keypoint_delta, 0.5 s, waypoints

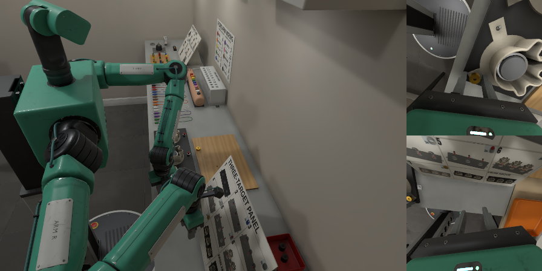R -24 703 418, 0 100 0, 48 0 -88, 38. L -143 882 707, 0 100 0, 91 0 41, 35. Base. Camera 900, 2 62 78, 100 -3 0

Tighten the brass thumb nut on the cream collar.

R500500500 L500498500495500498503500502
